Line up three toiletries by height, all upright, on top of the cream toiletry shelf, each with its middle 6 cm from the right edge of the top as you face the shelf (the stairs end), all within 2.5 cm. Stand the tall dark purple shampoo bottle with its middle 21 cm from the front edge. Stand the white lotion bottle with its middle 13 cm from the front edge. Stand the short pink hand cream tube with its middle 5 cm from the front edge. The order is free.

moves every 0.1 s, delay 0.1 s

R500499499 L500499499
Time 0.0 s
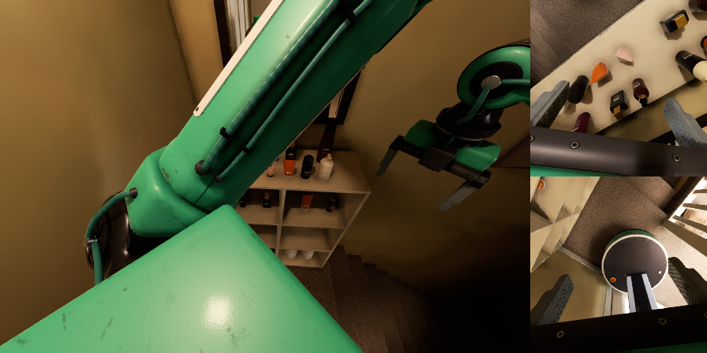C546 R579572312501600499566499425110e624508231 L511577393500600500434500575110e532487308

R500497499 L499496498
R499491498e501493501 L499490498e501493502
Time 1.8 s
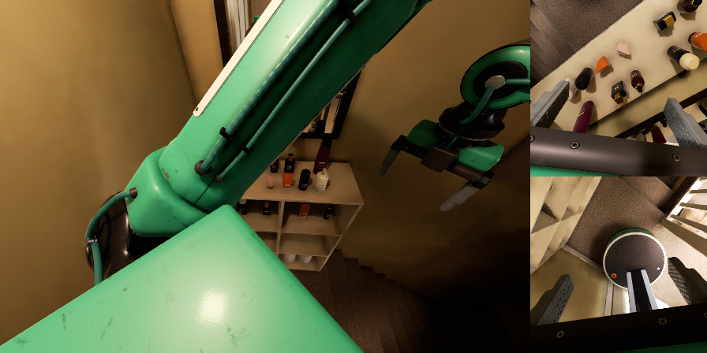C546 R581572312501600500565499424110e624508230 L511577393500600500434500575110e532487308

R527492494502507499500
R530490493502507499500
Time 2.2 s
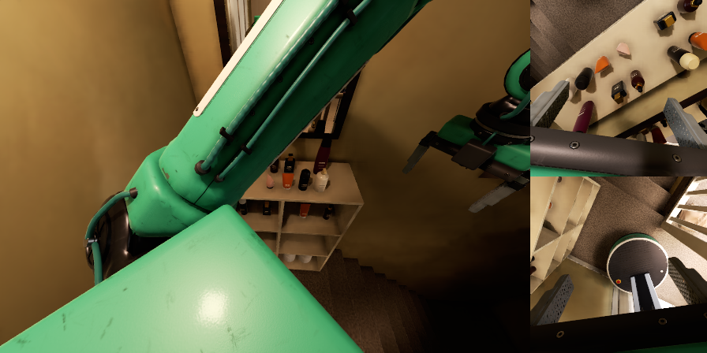C546 R593568310502600503557501418110e628508222 L511577393500600500434500575110e532487308

R512495496501503499500
R505497498500502499500e499497498
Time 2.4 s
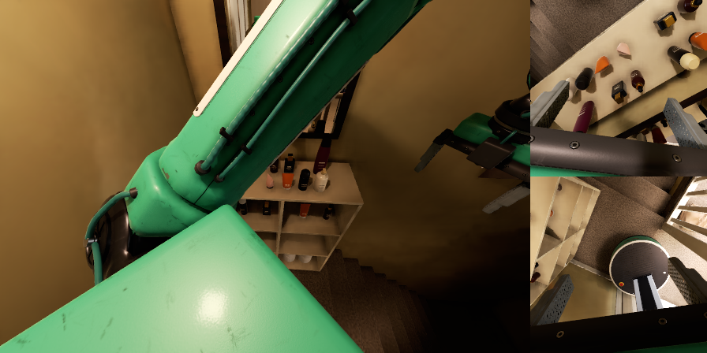C546 R596567309503600504555501416110e629508221 L511577393500600500434500575110e532487308

hold
hold
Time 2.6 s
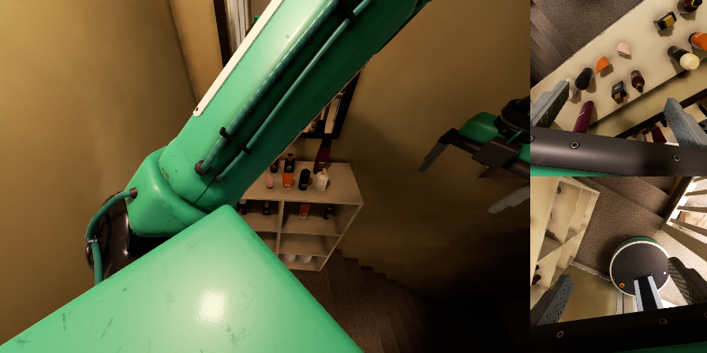C546 R597567309504600503554501416110e628507220 L511577393500600500434500575110e532487308

hold
hold
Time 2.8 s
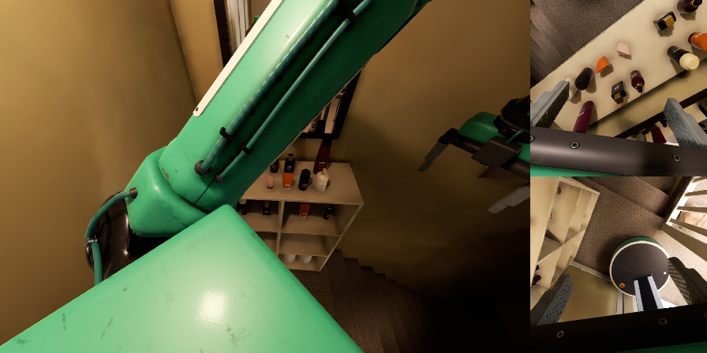C546 R597567309504600503554501416110e628507220 L511577393500600500434500575110e532487308

hold
R499499498
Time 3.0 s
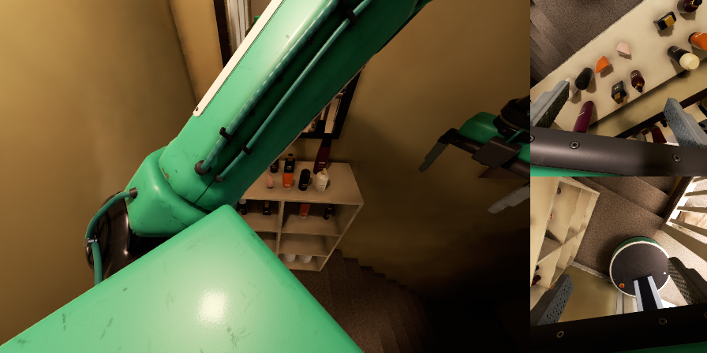C546 R597567309504600503554501416110e628507220 L511577393500600500434500575110e532487308

R498499497
hold
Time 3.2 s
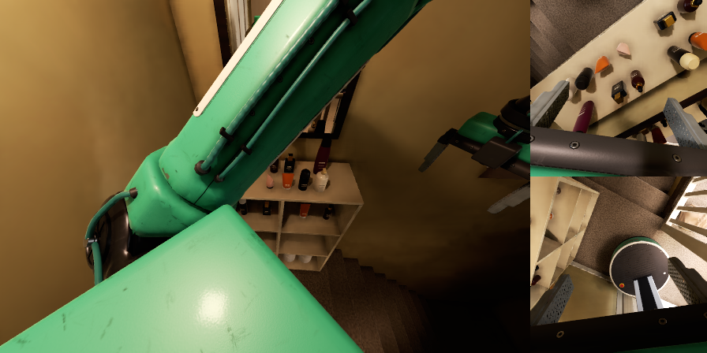C546 R597567309504600503554501416110e628507220 L511577393500600500434500575110e532487308

hold
hold
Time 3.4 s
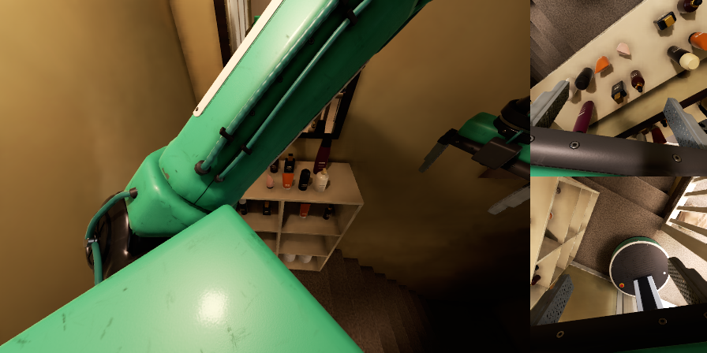C546 R597567309504600503554501416110e628507220 L511577393500600500434500575110e532487308

hold
L499500499500501500500
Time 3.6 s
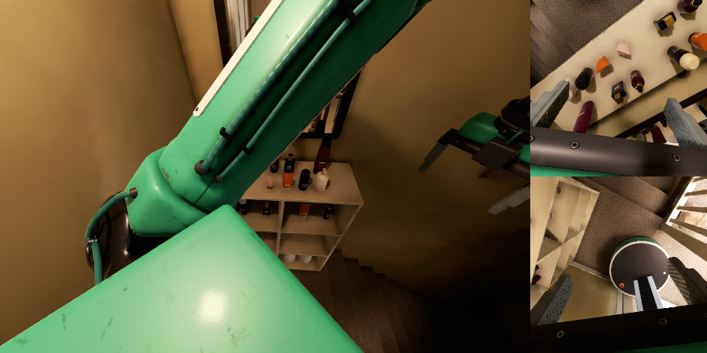C546 R597567309504600503554501416110e628507220 L511577393500600500434500575110e532487308

L499503498500502499500e504505504
L499506498499504499500e507509506
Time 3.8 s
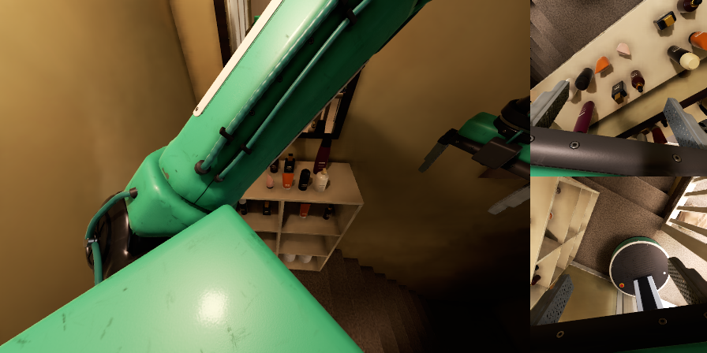C546 R597567309504600503554501416110e628507220 L511578392501600500435501576110e533488309

L500509498498506499500e508511507
L499512498498507498500e509513508
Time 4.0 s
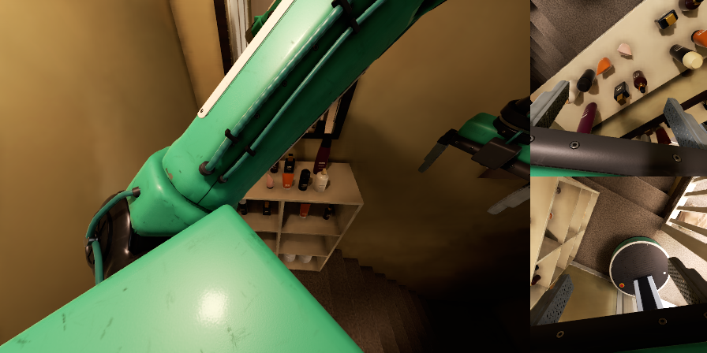C546 R597567309504600503554501416110e629507220 L511580392501600498439502579110e534490310

L499513498498508498500e510516509
L499515497498510498500e511518509
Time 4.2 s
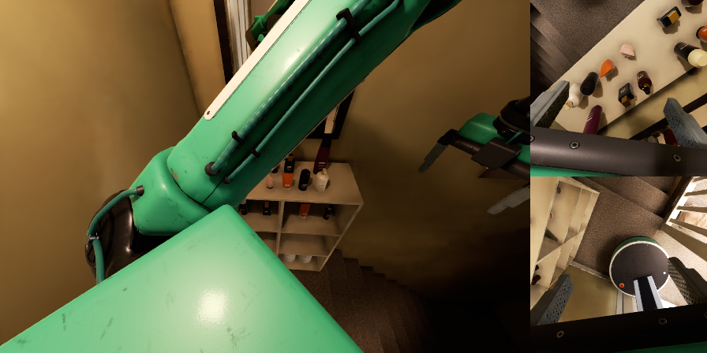C546 R597567309504600503554501416110e628507220 L511583392503600496444505583110e536493312

L499518497499512497500e513521510
L498520498499513496500e514524511
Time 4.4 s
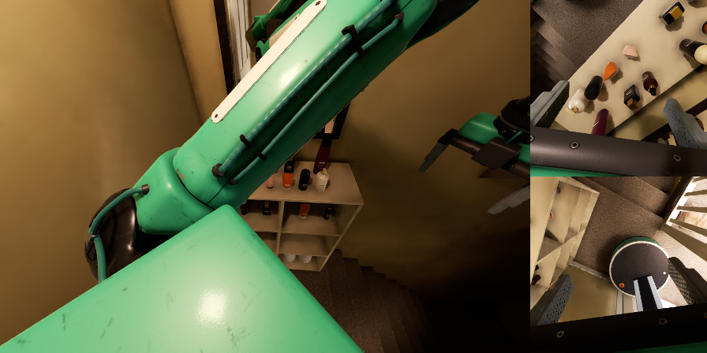C546 R597567309504600503554501416110e628507220 L511587392505600495452507587110e539497313

L498521498499515495500e514527512
L498522499501516495500e515530512
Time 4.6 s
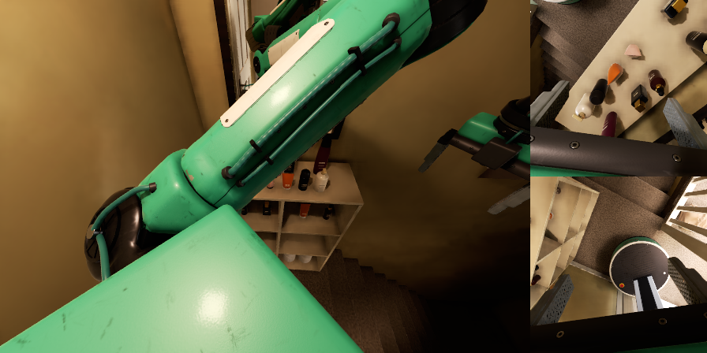C546 R597567309504600503554501416110e628507220 L511592392508599493462509592110e542502316

L498523499502517495500e515532511
L497523499502519495500e514534511
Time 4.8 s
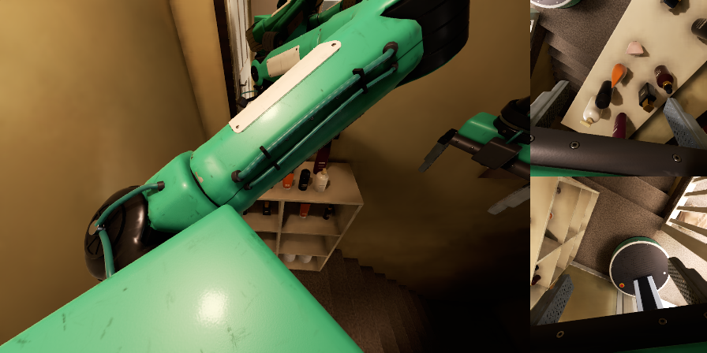C546 R597567309504600503554501416110e628507220 L510597391511599493475509596110e545509318

L497523501504520495500e514537510
L496523502505522495500e513539510
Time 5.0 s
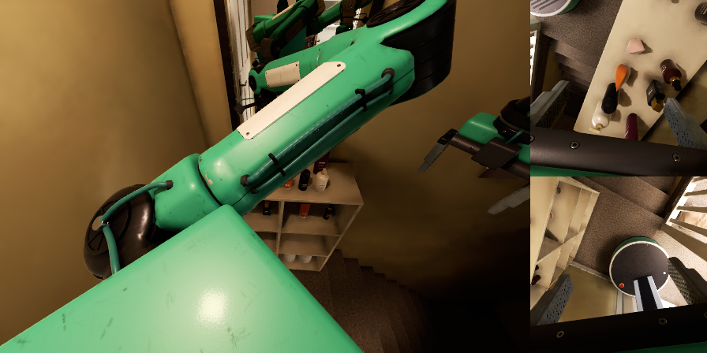C546 R597567309504600503554501416110e628507220 L510603392514599494491507599110e548517320

L496524502506523495500e512542509
L495524503508524495500e511543507
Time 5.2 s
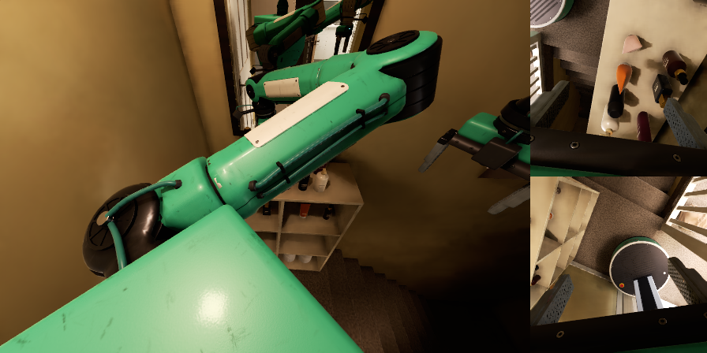C546 R597567309504600503554501416110e628507220 L509608393517599495509503600110e551525322

L495523503510526496500e510544505
L495521504511527497500e508545504
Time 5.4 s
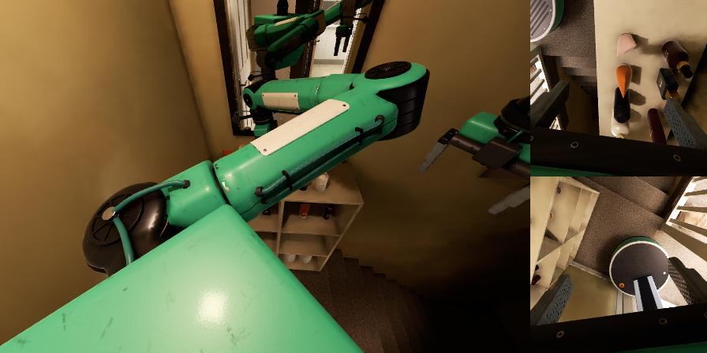C546 R597567309504600503554501416110e628507220 L508614394519598499529495596110e553535324

L495520504512528497500e506546503
L495519505513530498500e504547502
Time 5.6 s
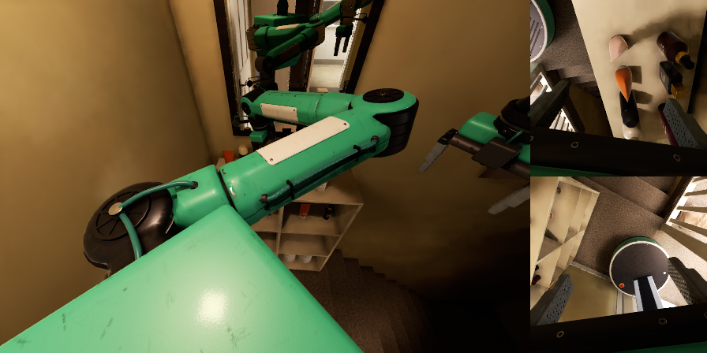C546 R596567309504600503554501416110e628507220 L507618395522598503548486587110e554545324

Re500501502 L495518505514531499500e503547500
R499499499 L495517504515531500500e501547497
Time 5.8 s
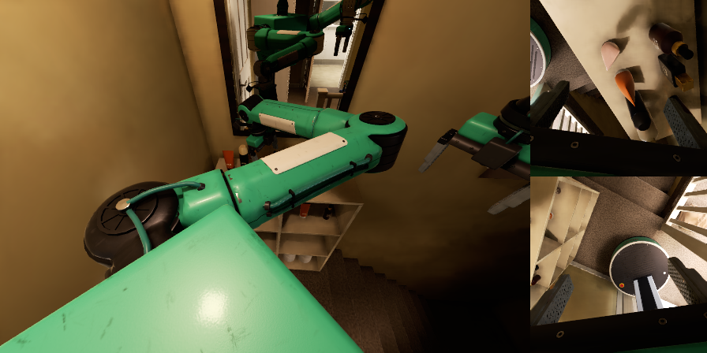C546 R597567309504600503554501416110e628507220 L506623396524597508567477571110e555555324

L495515503515532501500e499546496
L496513503515532502500e497542496
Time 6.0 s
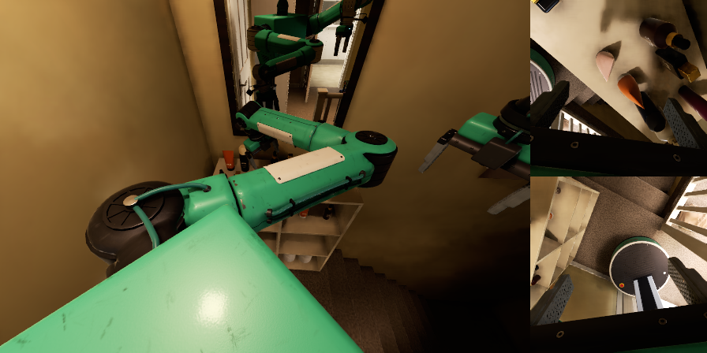C546 R596567309504600503554501416110e628507220 L505626397526596513582471549110e555566323

L498513502516531502500e496540494
L499512501516531503500e495542491
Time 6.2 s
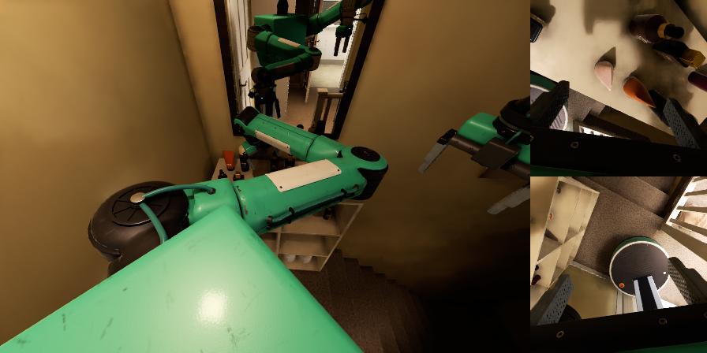C546 R596567309504600503554501416110e628507220 L504629398528594518592468524110e554574322

L499510500515531504500e493539492
L500509499514530504500e492535492
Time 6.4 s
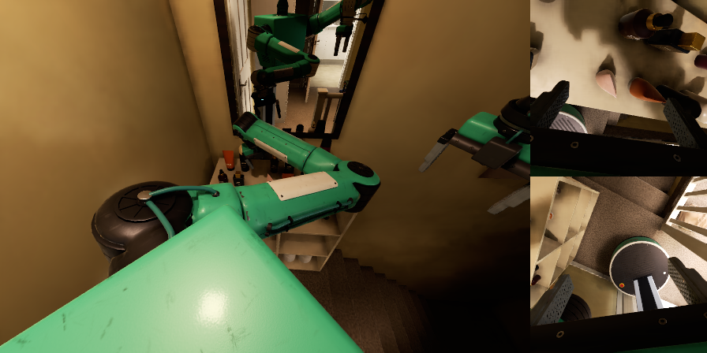C546 R596567309504600503554501416110e628507220 L504632398530593522595470497110e552583320

L501508498514529504500e492532491
L501507497514527504500e491530491
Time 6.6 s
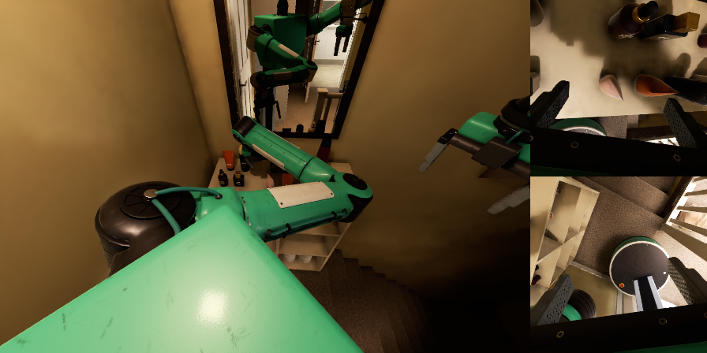C546 R596567309504600503554501416110e628507220 L505634398532591524593474473110e551591318

L502506497513526503500e491528491
L503505496511524503500e491524492
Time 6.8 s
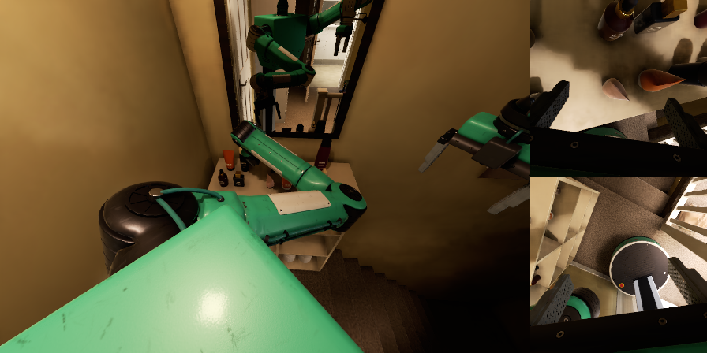C546 R596567309504600503554501416110e628507220 L505635398535590527586481452110e549597316

L502505496510521504500e492522492
L502504496509519503500e493519492
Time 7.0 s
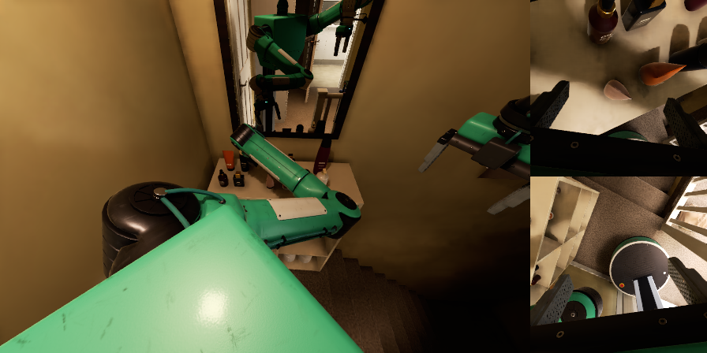C546 R597567309504600503554501416110e628507220 L506637397537589528577488437110e547602314

L502503495508516502500e494515493
L501503495507514502500e495513493
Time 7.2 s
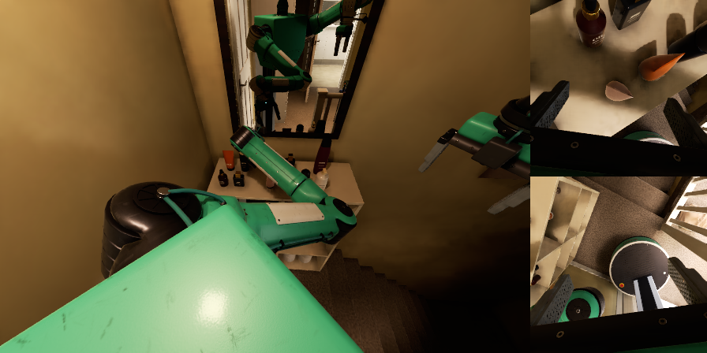C546 R597567309504600503554501416110e628507220 L506638396539588528568493427110e545606313

L501502496506511502500e496510495
L501501497504508501500e497507496
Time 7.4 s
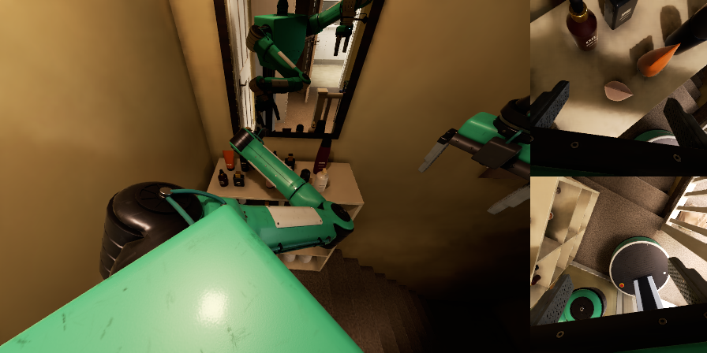C546 R597567309504600503554501416110e628507220 L507638395540587529561498421110e544608311

L501500498502505500500
L500500499501502500500
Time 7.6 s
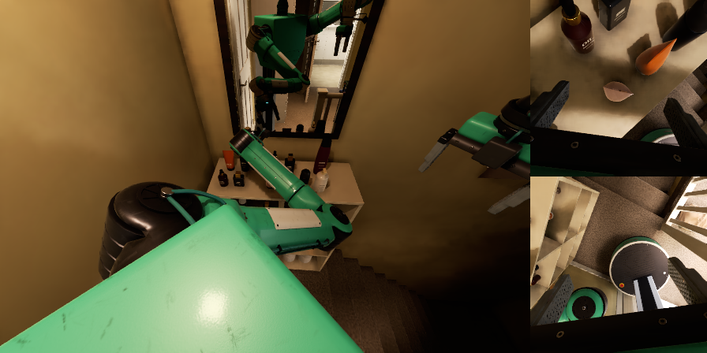C546 R597567309504600503554501416110e628507220 L507639395541587529558500418110e544609311

hold
hold
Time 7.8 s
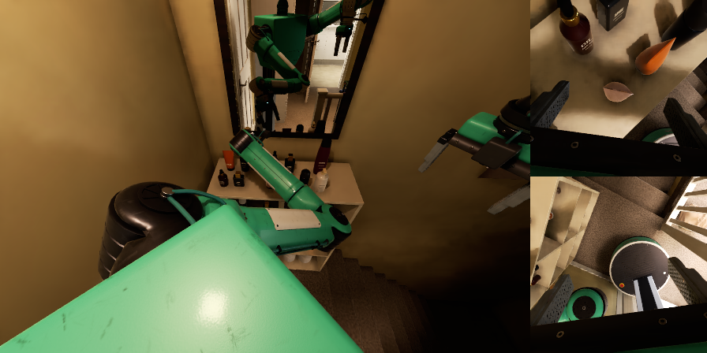C546 R597567309504600503554501416110e628507220 L507639395541587529558500418110e544609311

L499498499500500500500
hold
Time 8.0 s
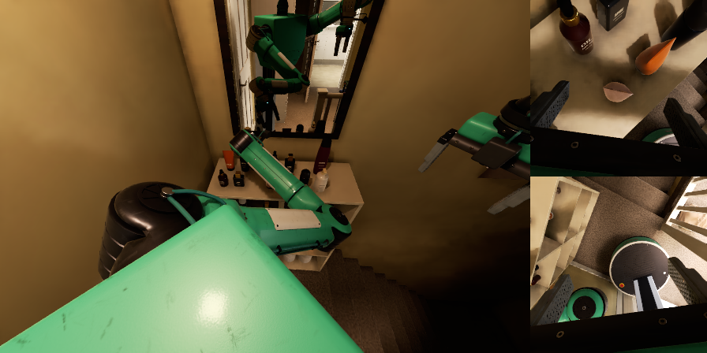C546 R597567309504600503554501416110e628507220 L507639395541587529557500418110e544609311

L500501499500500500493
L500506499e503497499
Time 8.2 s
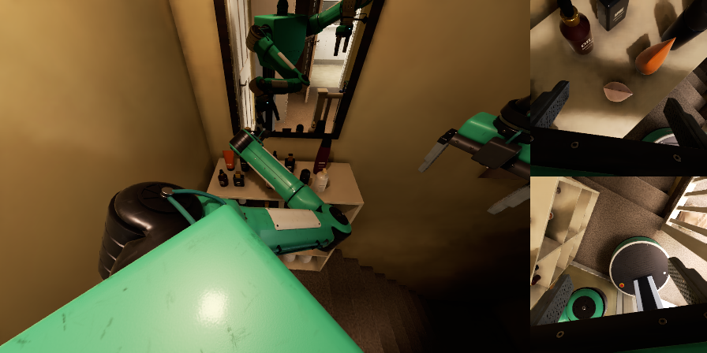C546 R597567309504600503554501416110e628507220 L507639395541587529557500418103e544609311

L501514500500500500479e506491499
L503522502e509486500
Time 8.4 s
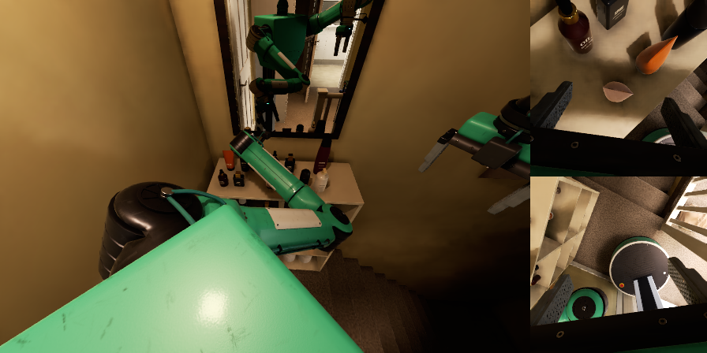C546 R597567309504600503554501416110e628507220 L507642395541587529557500418083e545608311

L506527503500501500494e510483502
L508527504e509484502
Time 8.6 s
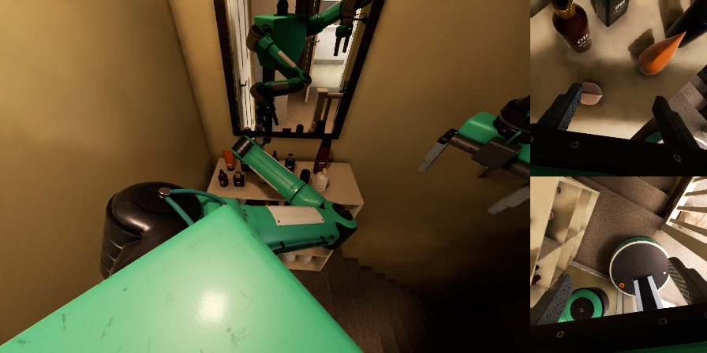C546 R597567309504600503554501416110e628507220 L509648396541587528557500418077e547604311

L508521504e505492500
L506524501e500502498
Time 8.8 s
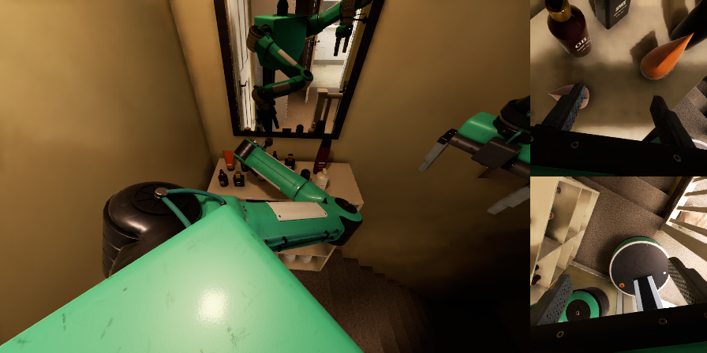C545 R597567309504600504554501416110e628507222 L510649399541586532557504418077e549601313

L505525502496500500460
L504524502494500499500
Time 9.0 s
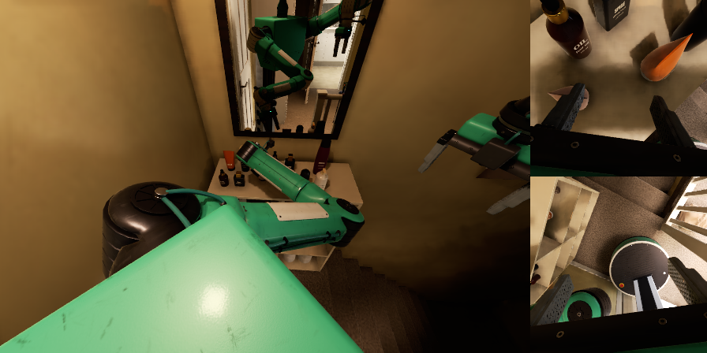C545 R597567310504600504554501416110e629508223 L511650401539585535557507418056e549602313

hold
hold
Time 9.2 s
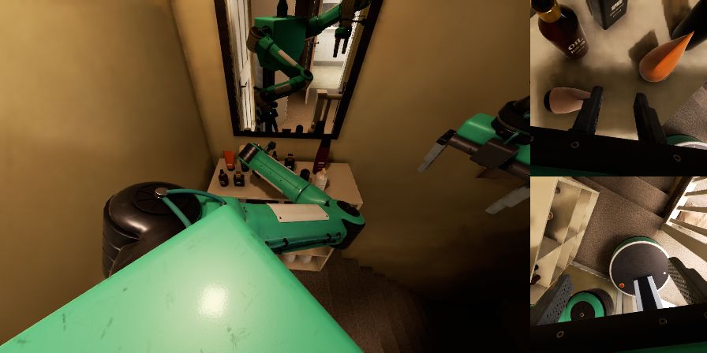C546 R597568310503600503554501416110e628507221 L512656399540587531557503418037e548603311

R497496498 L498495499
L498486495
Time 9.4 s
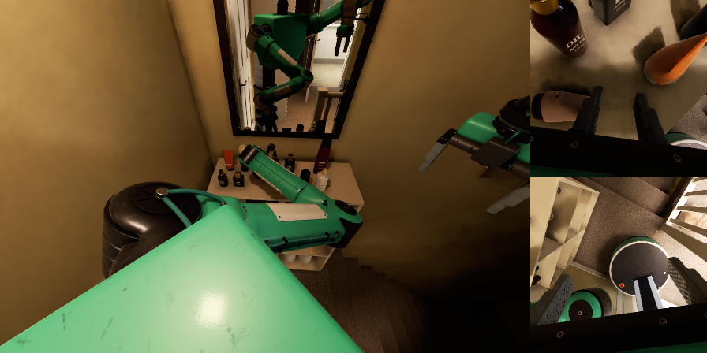C546 R597567309504600503554500416110e628507219 L512656398541587529557501418037e548602309

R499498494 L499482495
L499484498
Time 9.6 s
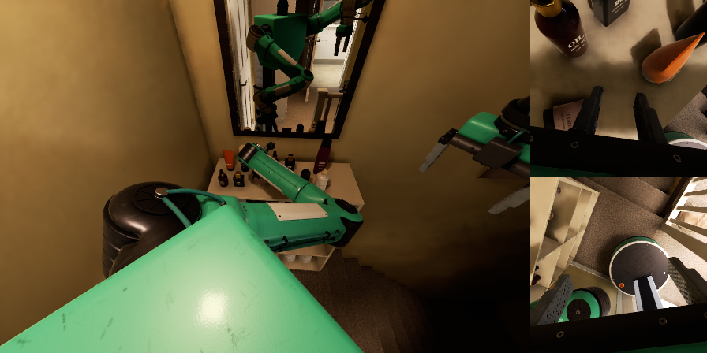C546 R596567309504600503554501416110e628507220 L512652398541587529557501418037e549601312

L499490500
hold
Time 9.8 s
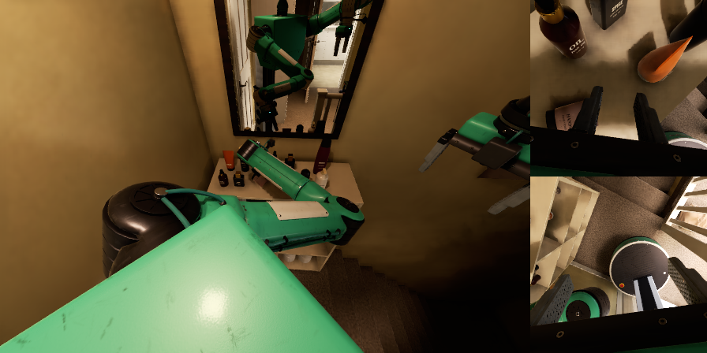C546 R597567309504600503554501416110e628507220 L512650398541587529557501418037e549600312

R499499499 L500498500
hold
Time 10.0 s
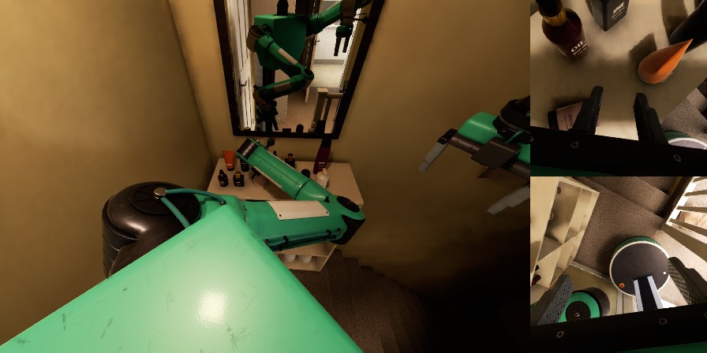C546 R597567309504600503554501416110e628507220 L512650398541587529557500418037e549600311

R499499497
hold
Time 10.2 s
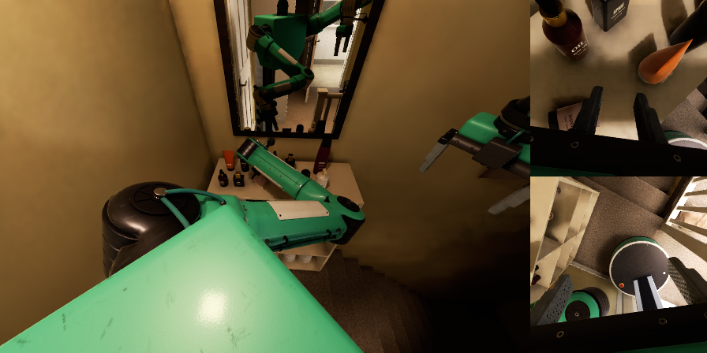C546 R597567309504600503554501416110e628507220 L512649398541587529557500418037e549600312

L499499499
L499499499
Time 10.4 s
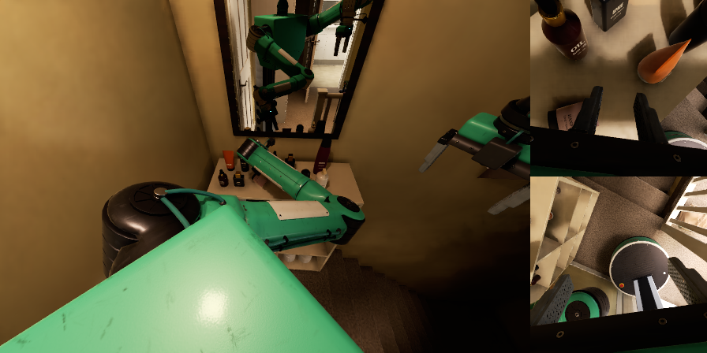C546 R597567309504600503554501416110e628507220 L512649398541587529557500418037e549600312

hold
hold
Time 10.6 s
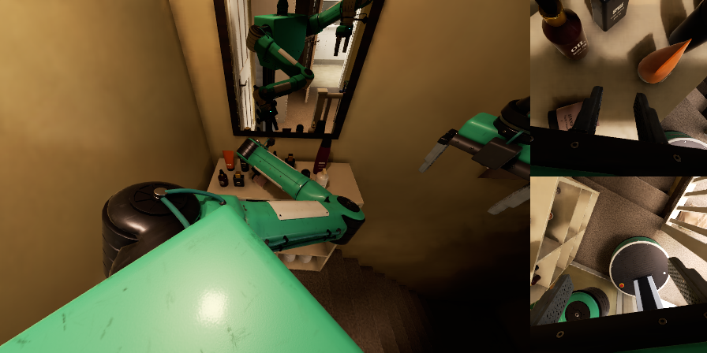C546 R597567309504600503554501416110e628507220 L512649398541587529557500418037e549600311

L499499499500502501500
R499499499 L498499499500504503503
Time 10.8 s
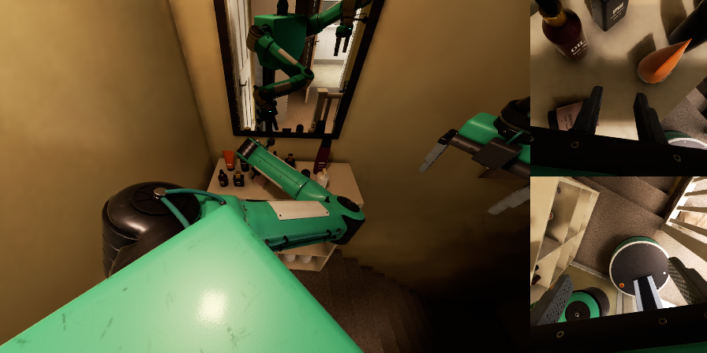C546 R597567309504600503554501416110e628507220 L512649398541587528556501417037e549600312

L496498499500507505500
L495498500500510507503
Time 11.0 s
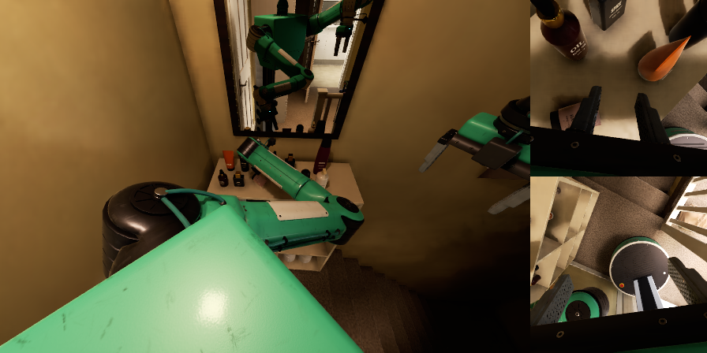C546 R597567309504600503554501416110e628507220 L511649398539588526552503414040e548601312

L494498501500513508500
L493499500500514509504
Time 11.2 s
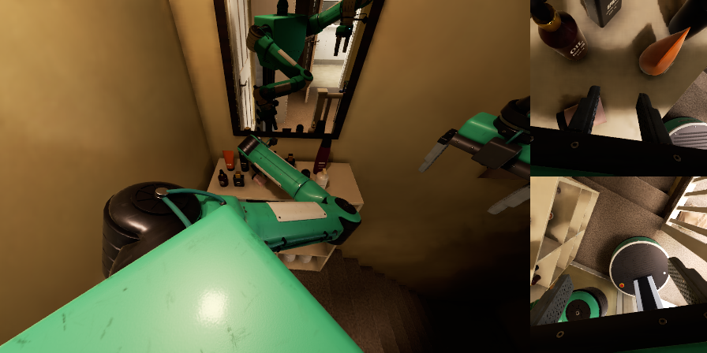C546 R597567309504600503554501416110e628507220 L510649398535591522543506410043e547603313

L493499500500514510500
L493498501500514510503
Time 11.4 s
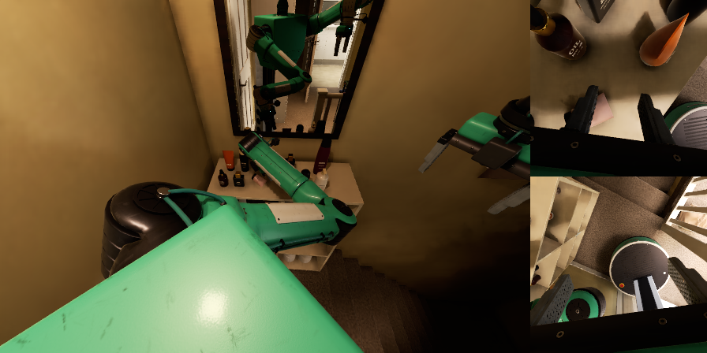C546 R597567309504600503554501416110e628507220 L508649398530593519532508406047e545606313

L493497501500514510500
L494497501500514510503
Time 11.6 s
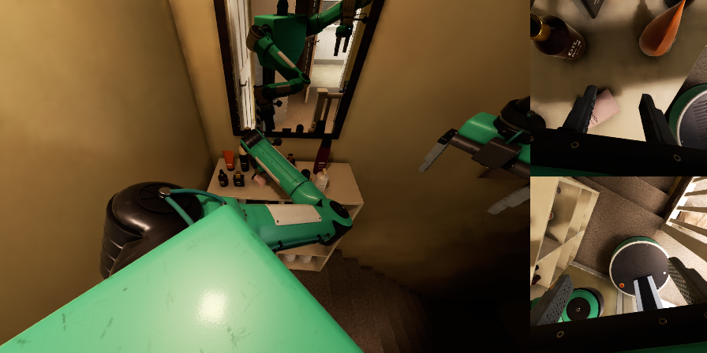C546 R597567309504600503554501416110e628507220 L507649399525596515520510403050e544608314

L494497501500514510500
L493498501500514509503
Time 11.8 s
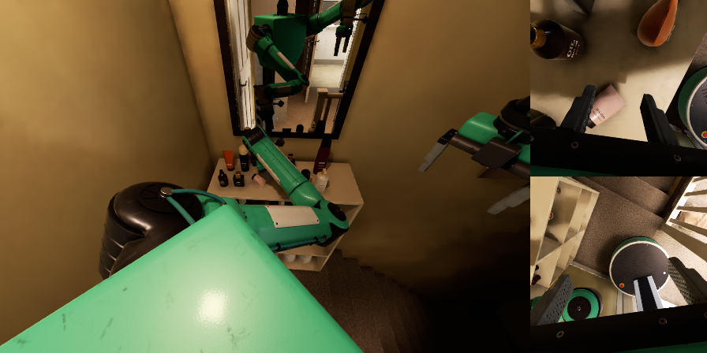C546 R597567309504600503554501416110e628507220 L506648399519597513509511401053e542610314

L492498502500515509500
L492497501500514510504
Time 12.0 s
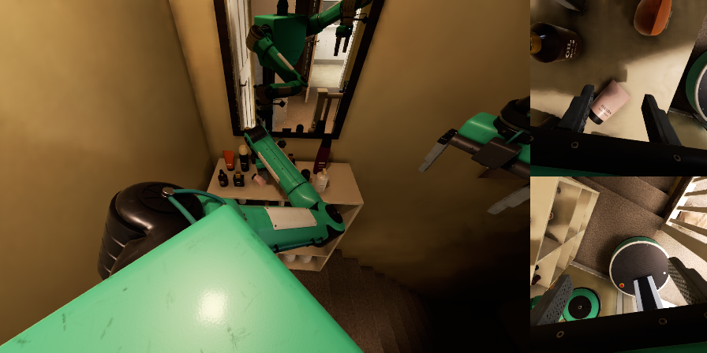C546 R597567309504600503554501416110e628507220 L504648400513598511496512401056e540612315

L493497501500514510500
L493497502500514510503
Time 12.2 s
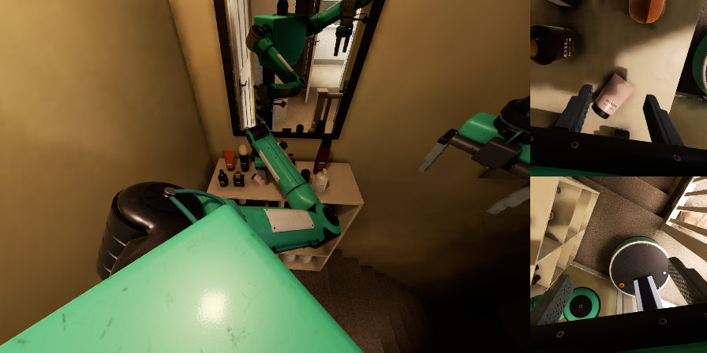C546 R597567309504600503554501416110e628507220 L503647400507599510484511402060e539614314

L493497502500514510500
L493497502500515510503
